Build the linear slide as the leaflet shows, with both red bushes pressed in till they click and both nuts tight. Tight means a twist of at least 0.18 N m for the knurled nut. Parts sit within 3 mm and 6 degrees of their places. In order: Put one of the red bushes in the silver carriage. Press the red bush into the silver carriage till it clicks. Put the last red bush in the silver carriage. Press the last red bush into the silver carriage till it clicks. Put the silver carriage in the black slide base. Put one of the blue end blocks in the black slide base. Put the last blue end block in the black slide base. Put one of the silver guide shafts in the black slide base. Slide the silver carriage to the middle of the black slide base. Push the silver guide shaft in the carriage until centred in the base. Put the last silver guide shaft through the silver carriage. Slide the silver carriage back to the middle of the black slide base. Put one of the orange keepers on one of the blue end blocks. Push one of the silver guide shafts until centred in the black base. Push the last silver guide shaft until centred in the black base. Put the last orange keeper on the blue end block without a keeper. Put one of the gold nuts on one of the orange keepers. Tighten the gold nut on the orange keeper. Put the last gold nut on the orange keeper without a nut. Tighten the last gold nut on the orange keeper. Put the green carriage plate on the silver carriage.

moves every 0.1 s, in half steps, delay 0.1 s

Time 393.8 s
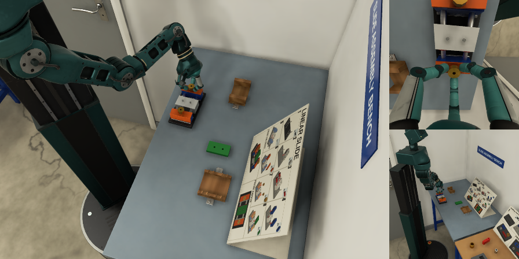C557 R482761475499600500417499556027t500478652i519511652m481511652e425701435

R500502497502384499500t500498500i502501500m498501500
R500502497502384499500t500498501i502501501
R499500498500384500500t500498501m499501500
R500500500502394499500
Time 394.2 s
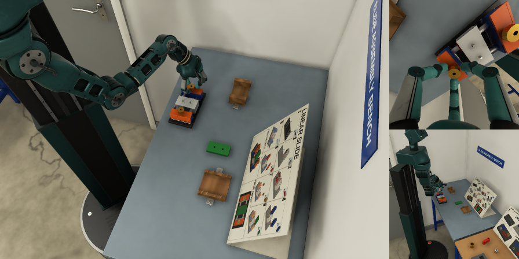C557 R482761475500600500401500487032t500476652i521512652m479512652e420707426

R501500502502430499500
hold
hold
hold
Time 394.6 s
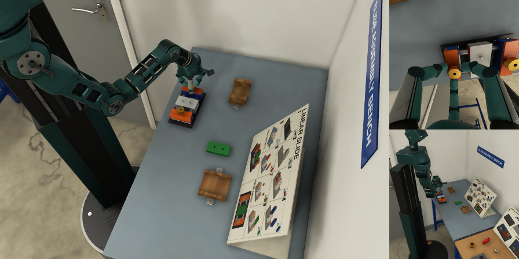C557 R483761475500600500414500449033t500475652i521512652m479512652e419709421

R499500498t500499500
Rt500502500i498499500m502499500
R499500498500502500500t500504500i496498500m504498500
R499500498500504500500
R499500498500508500500t500504500i496498500m504498500
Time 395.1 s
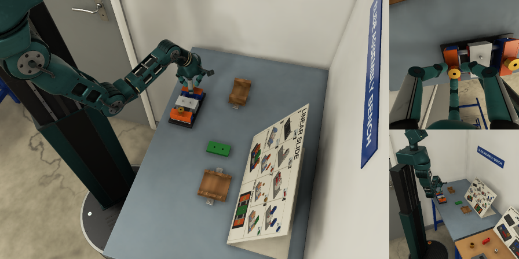C557 R482761475500600500414500450028t500478652i519511652m481511652e419709421

R500500500500518500500t500504500i496498500m504498500
R500502500500554500500t500503499i495497498m504498498
R500502500500590500500t500507497i490494495m509495495
R500500500500608500500t500509495i489493493m512493493
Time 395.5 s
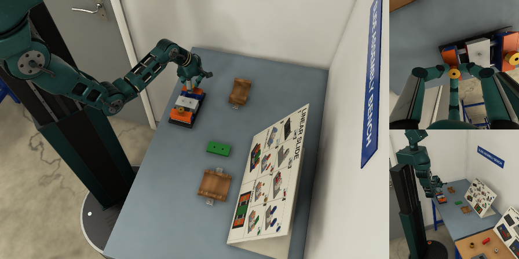C557 R482761474500600500403500474022t500480652i516509652m483510652e419708424

R501498502500612500500t500510495i488493493m512493493
R501498502500614500500t500511495i488493493m514492493
R501498502500614500500i487492493
R501498502500614500500m514492493
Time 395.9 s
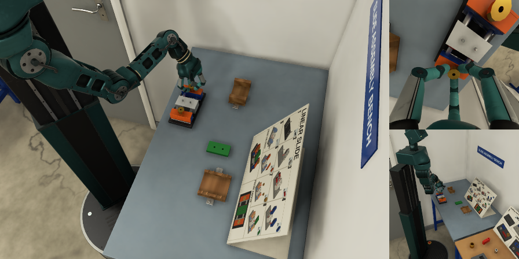C557 R482762475500600501414500552020t500481651i515509651m484509651e425701435

R501498502498614501500
R501498502498612501500
R502498499498606501500
R502496499500568500500
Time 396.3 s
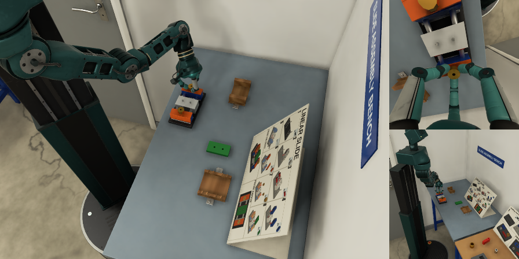C557 R482762475501600500478500597020t500482651i515509651m484509651e437687445

R502496499501528502500
hold
hold
R500498500501496502500t500508497i490494495m511494495
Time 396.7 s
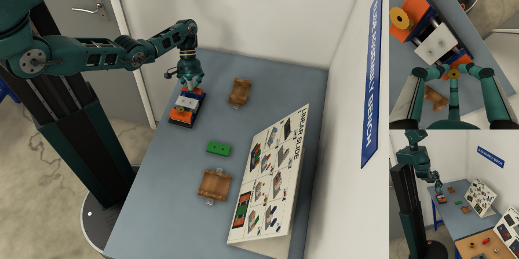C557 R482761475500600499499501600020t500482651i516509652m484509651e439684446

R501498502501486502500t500502499i496498498m504498498
R501500502501450502500t500499500i501500500m499500500
R501500502503410500500t500499500
R500500500502388499500t500499500i501501500m498501500
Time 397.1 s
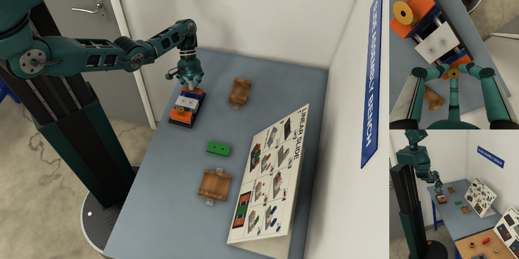C557 R482761475499600500476500597023t500480652i517510652m483510652e434691443

R497500500502384499500t500498500i501501500m498501500
R499500498500384500500t500497499i502501499m497502500
R499502498500384500500t500498499m498501500
R499502498502384499500t500499500i502501500
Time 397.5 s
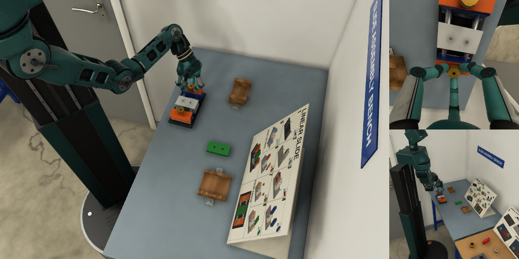C557 R482761475499600500412499547028t500477652i519511652m481511652e423703432

R499500498502384499500t500499501i502501501m499501501
R499500498502384499500t500498501i502501501m498501501
R502500499502394499500
R502500499502432499500
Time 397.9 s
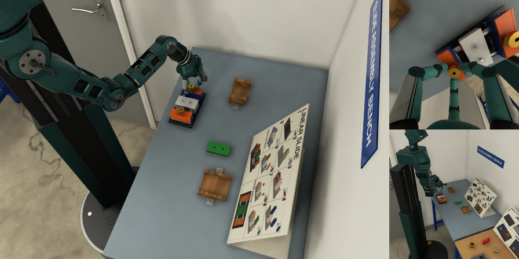C557 R482761475500600500405500468032t500476652i521512652m479512652e419708422

R501500502502472499500
hold
hold
hold
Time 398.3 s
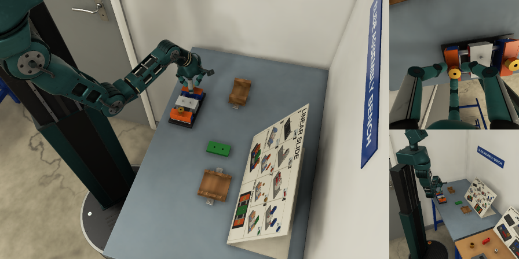C557 R483761475501600500414501448033t500475652i521512652m479512653e419709421

hold
R497502497
R497502497
hold
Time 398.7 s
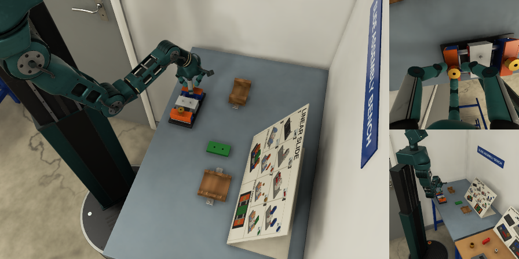C557 R482761475500600500414500449033t500475652i521512652m479512653e418709421

hold
R500500500498502501500t500505500i496498500m505497500
R500500500500504500500
R500498500500508500500i496498500
R499500498500520500500t500502500m501499500
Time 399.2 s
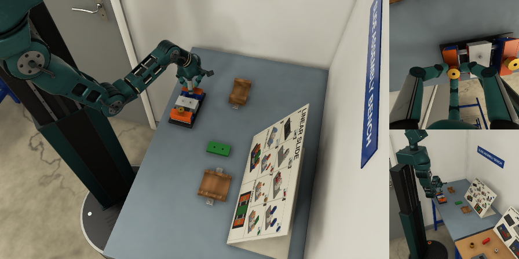C557 R482761475500600500413500450025t500479652i518511652m482510653e418709421

R499500498500554500500t500503499i496498498m505497498
R499500498500590500500t500507497i492495496m509495495
R500500500500608500500m508495496
R501500502500614500500t500508497m508495496
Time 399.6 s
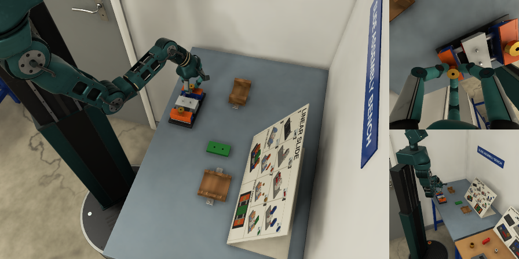C557 R482762474500600500401500483022t500479653i516509651m484509652e419708424

R501498502500614500500t500509496i493496496m510494495
R502498499498614501500t500510495i491495495m511493494
R502498499498614501500t500511495i489494494m513492493
R502498499498614501500t500512495i488493494m515491492
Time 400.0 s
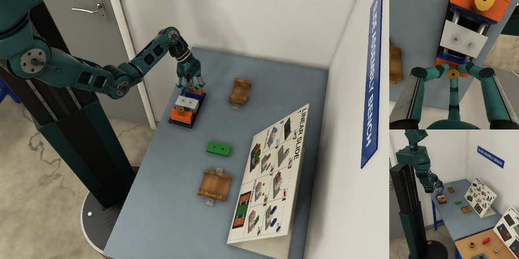C557 R482762475500600501427499568020t500480652i515509651m484509652e428698438

R502498499500612500500
R500498497500606500500m514491492
R499496496498568501500i488493493
R499498496498528501500
